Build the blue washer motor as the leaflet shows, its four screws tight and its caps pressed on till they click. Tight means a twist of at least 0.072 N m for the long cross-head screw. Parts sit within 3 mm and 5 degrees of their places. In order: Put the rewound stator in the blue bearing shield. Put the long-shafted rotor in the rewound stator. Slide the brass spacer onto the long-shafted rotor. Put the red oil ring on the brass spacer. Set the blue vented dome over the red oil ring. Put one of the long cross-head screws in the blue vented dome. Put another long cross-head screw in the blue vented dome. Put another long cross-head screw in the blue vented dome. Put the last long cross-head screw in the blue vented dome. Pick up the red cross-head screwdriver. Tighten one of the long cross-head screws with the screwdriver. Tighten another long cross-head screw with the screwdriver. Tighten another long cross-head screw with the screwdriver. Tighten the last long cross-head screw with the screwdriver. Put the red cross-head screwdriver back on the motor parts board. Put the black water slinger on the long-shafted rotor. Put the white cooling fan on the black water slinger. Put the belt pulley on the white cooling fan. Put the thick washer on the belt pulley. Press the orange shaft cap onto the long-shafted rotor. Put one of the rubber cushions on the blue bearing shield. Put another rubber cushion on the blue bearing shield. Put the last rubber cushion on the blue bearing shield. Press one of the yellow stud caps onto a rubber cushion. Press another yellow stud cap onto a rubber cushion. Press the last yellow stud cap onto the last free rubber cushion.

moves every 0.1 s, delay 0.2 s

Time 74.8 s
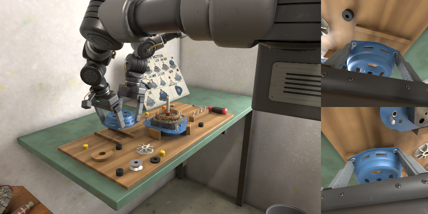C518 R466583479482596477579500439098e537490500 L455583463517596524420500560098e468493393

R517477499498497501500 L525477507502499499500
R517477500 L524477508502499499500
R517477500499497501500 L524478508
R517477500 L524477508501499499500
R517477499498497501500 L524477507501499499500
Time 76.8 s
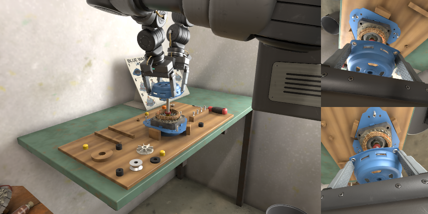C518 R509560488485595474587500450099e573470528 L500561472514596526413500548098e472479397

hold
hold
hold
R498502495 L504501504
R498506495 L503506503
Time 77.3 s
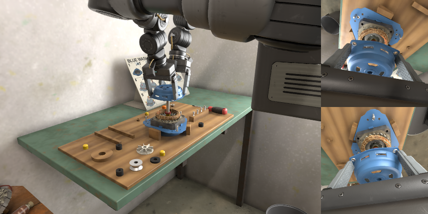C518 R510562489485595474587500450099e573471529 L501562472514596526413500548098e473480398

R498512494498498501500 L504511503501500500500
R498515494 L504514502e502506503
R499514494 L504513503
R498509495e497506500 L504509503
R498505495e498502500 L503505503
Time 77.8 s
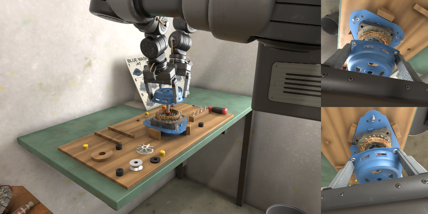C518 R510568488485595474587500451099e572475529 L501568472514596525412500548098e473483399

R498504495e500502501 L503503503
R498503495e499503500 L503502504
L503501504
hold
hold
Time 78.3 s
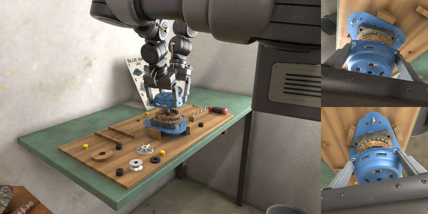C518 R510571488485595474587500451099e571476529 L501571472514596525412500548098e473485399

hold
R498502495 L503502503
R498507495 L503507504
R498514495 L503514504
R498518495 L503518504
R498520495 L503520503
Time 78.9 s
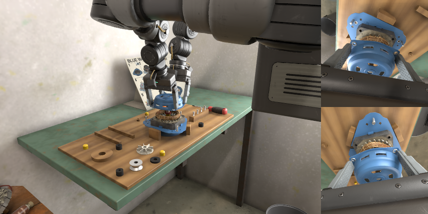C518 R510573488485595474587500451099e571478529 L501573472514596525412500548098e473487399

R498520495 L503520503
R498518495 L504517503
R499514495 L504514503
R498509495 L503509504
R498505495 L503505504
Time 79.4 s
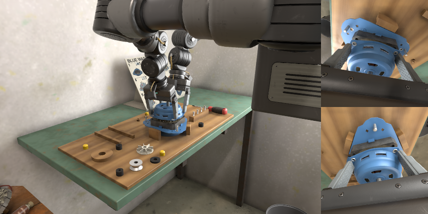C518 R510583488485595474587500451099e569485529 L501583472514596525412500548098e474494400

hold
hold
R500499498498499501511 L502499501502501500512
R502498500 L501498498
R503492503e506491503 L499491495
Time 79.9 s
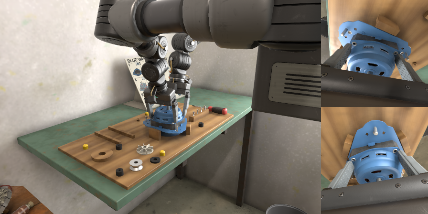C518 R510585488485595473587500451099e569487529 L501585472514596526412500548098e474495400

R504483505e508486503 L498483493
R504475506e511483504 L496476493
R507476507501501499496e512484504 L496474490
R518487517505508496500e513486504 L490477476498501501500
R532503526509515492500e514492505 L486485459496501502500
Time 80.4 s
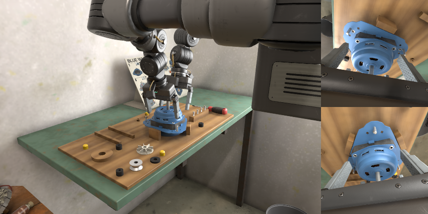C518 R513576492484595473587500450106e573481530 L499575468514595527413499549110e470489396

R540514531511519490496e513498505 L482489448495501502500
R540519531512519490500 L481489446495501502500
R537518529511517490496e510511506 L480490445495501502500e482482463
R531515524509514492500e510514506 L481490446495501503500
R523511517506510494496e505510503 L481490445494501503500
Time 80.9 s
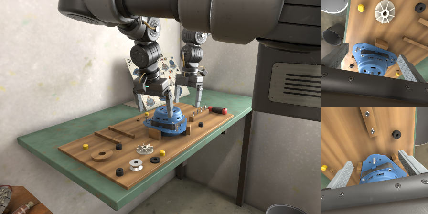C518 R530583505494600493569499428098e580480533 L491570445511597520413499550110e460481379

R515507511504507496500 L480489445494501503500
R507503505502503498496 L480489445495501502500
R502501501501501499500 L480490445495501502500
R500500499501500500496 L481489446495501502500
L481489446495501503500
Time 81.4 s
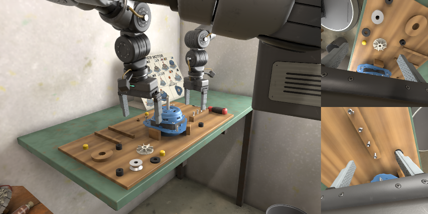C518 R536586510500600500561500421086e582483534 L480564414506599511414499552110e453473357

R500500500500500500496 L481489446494502503500e498486457
L482489447494501503500e500486457
R500499500500500500496 L483490451495501502500e502489459
L485492456496501502500
R500500500500500500496 L489494469
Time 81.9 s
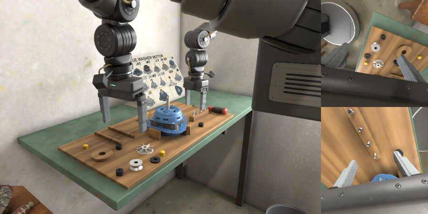C518 R536586510500600500561500421078e582483534 L472559391502600504415500553110e452467335

L493496481498500501500
R500500500500500500496 L496498491
hold
R500500500500500500496 L500500500499500500500
R500500500
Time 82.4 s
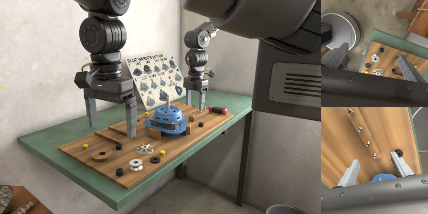C518 R536586510500600500561500421070e582483534 L469557381500600501416500554110e453467326

R500500500500500500496
hold
R500500500500500500496
hold
R500500500500500500496
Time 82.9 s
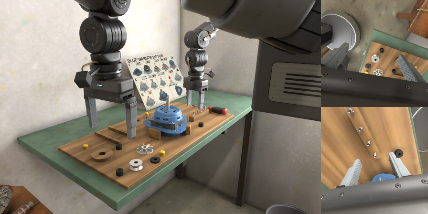C518 R536586510500600500561500421058e582483534 L469557381500600500416500554110e453466326

hold
R500500500500500500496
hold
R500500500500500500496
hold
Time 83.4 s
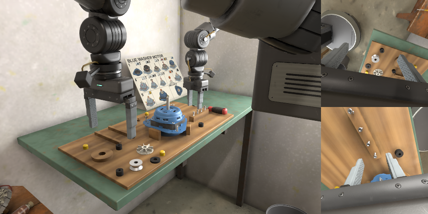C518 R536586510500600500561500421046e582483534 L469557381500600500416500554110e453466327

R500500500500500500496
hold
R501499500500500500496
hold
R500500500500500500496
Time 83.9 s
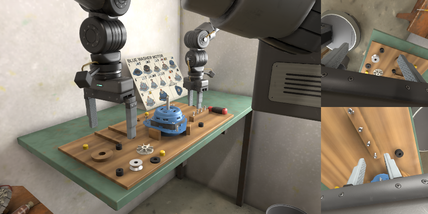C518 R536586510500600500561500421038e582483534 L469557381500600500416500554110e453466327

R500502500500500500493
R500508500500500500493
R500513500500500500493
R500516499e499515501
R500514499e502518502
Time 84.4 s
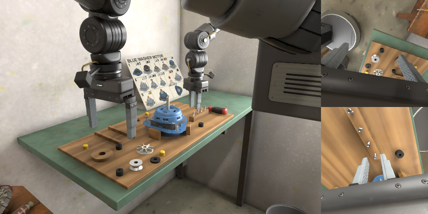C518 R536590510500600500561500421024e581485534 L469557381500600500416500554110e453466327

R500509500
hold
hold
R500499499500500500493
hold
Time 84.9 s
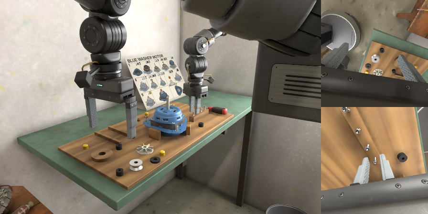C518 R536593510500600500561500421024e581490535 L469557381500600500416500554110e453467326

hold
hold
R501500500500500500493
hold
R500500500500500500497
hold
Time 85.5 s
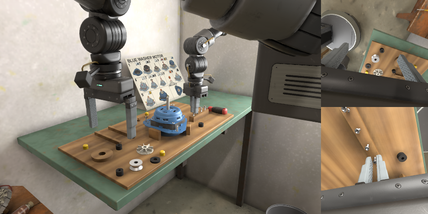C518 R536593510500600500561500421010e581490535 L469557381500600500416500554110e453467326

hold
hold
R500500500500500500497
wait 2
R500494500
R500488500
R500481500
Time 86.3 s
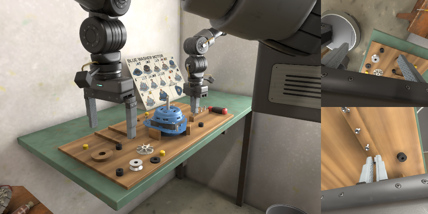C518 R536591510500600500561500421008e581490535 L469557381500600500416500554110e453467326

R499477498500501500500
R493473488500505500500
R487472475500511500500
R480474464500515500500 L500500500
R476477459500518500500e465483482
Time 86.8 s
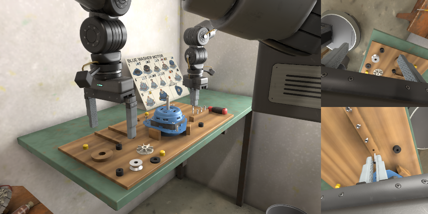C518 R533579504500600500552500415008e580483534 L469557381500600500416500554110e453467326

R475478456500519499500
R477479458500518499500
R484488470500513500500
R492497485499507500500
R498502496499503500500
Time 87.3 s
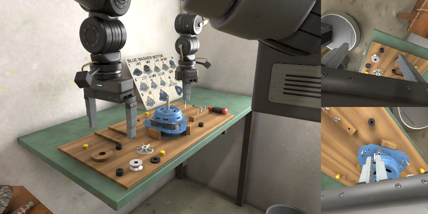C518 R522570485500600501527501404008e563476524 L469557381500600500416500554110e453467327

R500503500
R500502500
hold
hold
R500502500
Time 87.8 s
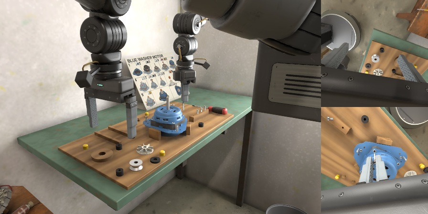C518 R522571485500600500525500403008e562477523 L469557381500600500416500554110e453467327

R500506501
R500510501
R500512500
R500511500
R500509500
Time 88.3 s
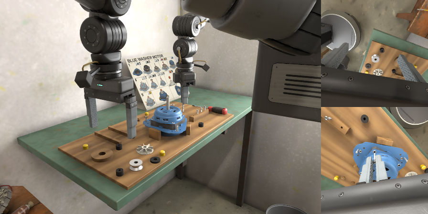C518 R522575485500600500526500403008e561480523 L469557381500600500416500554110e453467327

R500507500
R500505500
R500504500
hold
hold
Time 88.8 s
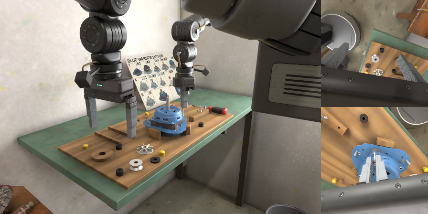C518 R522578485500600500526500403008e561482523 L469557381500600500416500554110e453467327

hold
R501504500
R501510500
R500516500
R499518500
R500515500
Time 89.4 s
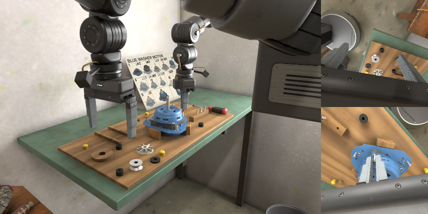C518 R522581485500600500526500403008e560485523 L469557381500600500416500554110e453467327

R500509500
hold
hold
hold
R500501500500500500508
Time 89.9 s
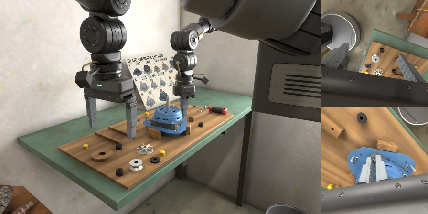C518 R522585485500600500526500403008e559488523 L469557381500600500416500554110e453467327

hold
hold
hold
R500498500
R500490500e500490499
R501481502500499500500e504483502
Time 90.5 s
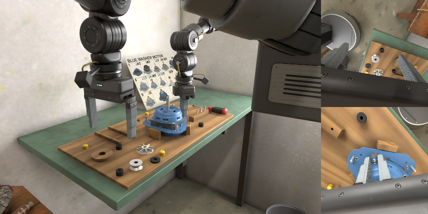C518 R522586485500600500526500403016e559489523 L469557381500600500416500554110e453467327

R505476507500494500500e510480505
R510479515500488500508e518483510
R518493529500479500500e528492516
R524506540500472500500e537500521
R528515546500468500500e540505521
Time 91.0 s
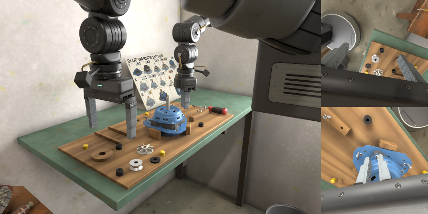C518 R525577491500600500541500409024e566481527 L469557381500600500416500554110e453467327

R528516547500466500500
R526514543500468500500
R523512538500472500500
R517509527501480500500
R511506517501487500500
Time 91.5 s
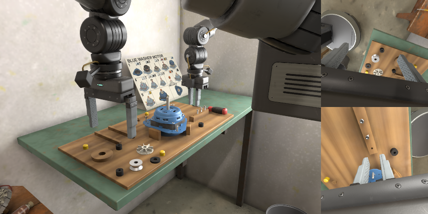C518 R539584513500600499582500443024e586484536 L469557381500600500416500554110e453466327

R505503508500493500500
hold
hold
hold
R500506499
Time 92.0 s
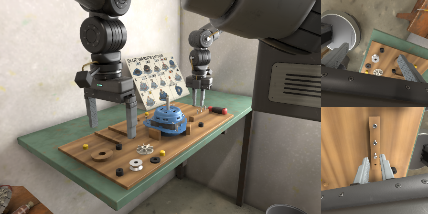C518 R541586518500600500589500454024e590485537 L469557381500600500416500554110e453466327

R500513499
R500517500
R500515501
R500509500
R500503499
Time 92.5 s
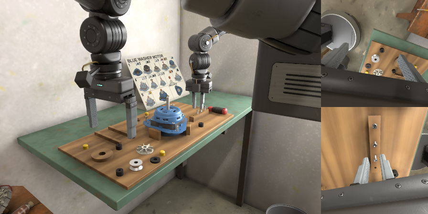C518 R541592518500600500589500454024e588489537 L469557381500600500416500554110e453466327

hold
R500500500500500500493
R500500500e498498499
Re499497500
R500499500500500500493
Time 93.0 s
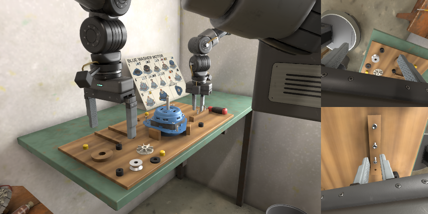C518 R541593517500600500589500454017e588489537 L469557381500600500416500554110e453467327

hold
R501501500500500500496
hold
R500500500500500500497
hold
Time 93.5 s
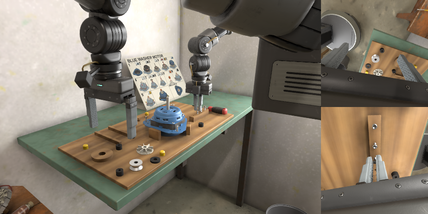C518 R541593517500600500589500454008e588489537 L469557381500600500416500554110e453466327

hold
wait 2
R500494500
R501488500
R500481500
R498477498500499500500
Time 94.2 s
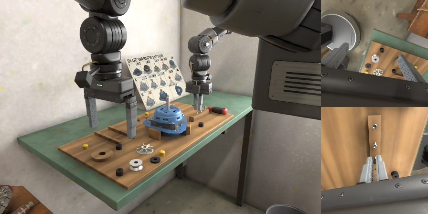C518 R542589518500600500589500454008e589487537 L469557381500600500416500554110e453466327

R485474492500493500500
R471475486500485500500
R458478480501478500500e459481483
R451481476500475500500e453482478
R448481474500474500500
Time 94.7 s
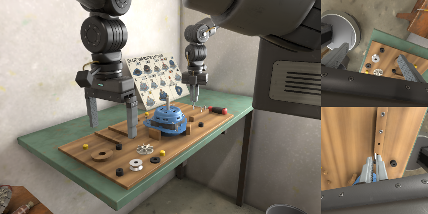C518 R529578511500600500597500475008e581479534 L469557381500600500416500554110e453466327

R449482474500474500500
R449483475500473500500
R452485476500475500500
R464492482500482501500
R480500490500489501500
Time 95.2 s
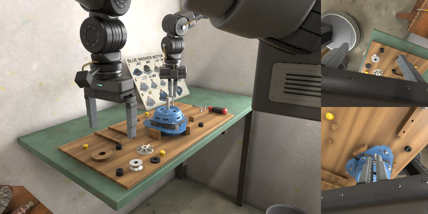C518 R506570500500600500599500516008e557473519 L469557381500600500416500554110e453466327

R493504497
R499504500
hold
hold
hold
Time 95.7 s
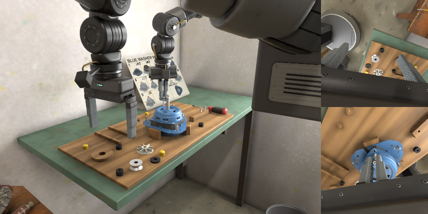C518 R501571497500600500597500526008e553474515 L469557381500600500416500554110e453466327

R499502500
R500506500
R500510499
R500513499
R499512499
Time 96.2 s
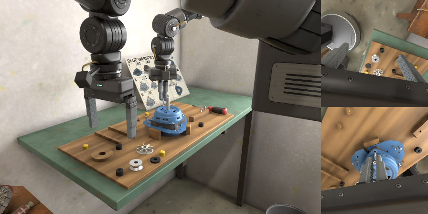C518 R500573497500600500597500526008e552475515 L469557381500600500416500554110e453466327

R500509500
R500506500
R500505500
R500503500
R500502500
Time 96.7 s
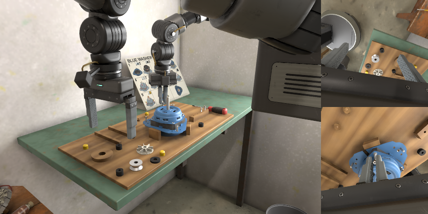C518 R500577497500600500597500526008e551479515 L469557381500600500416500554110e453466327

hold
hold
hold
R500504500e498500498
R500510500
R500515500
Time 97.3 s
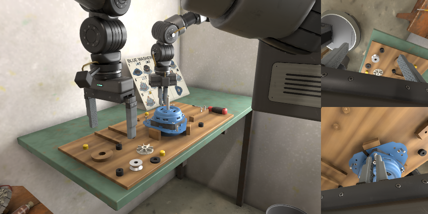C518 R500579497500600500597500526008e551479515 L469557381500600500416500554110e453466327

R500518500
R500515500
R500509500
R500503500
R499501499
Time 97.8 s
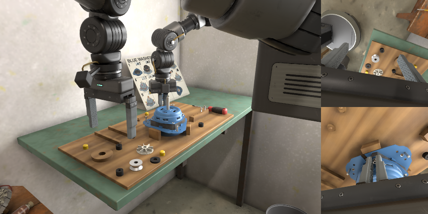C518 R500585497500600500597500526008e550484515 L469557381500600500416500554110e453466327

hold
hold
R499501499500500500508
hold
hold
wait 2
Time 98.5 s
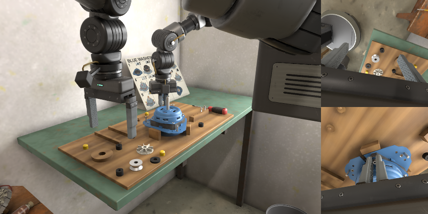C518 R500585497500600500597500525008e550484514 L469557381500600500416500554110e453467327

hold
hold
hold
R501494500
R501486500
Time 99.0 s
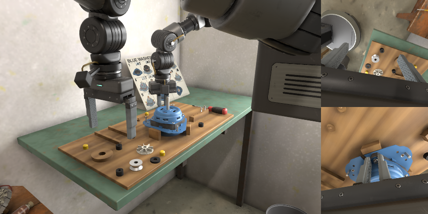C518 R500586497500600500597500526016e549484514 L469557381500600500416500554110e453467327

R503477502500497500500
R508473505500492500500
R516478509500484500508
R526491514500476500500
R533502519500469499500e524489516
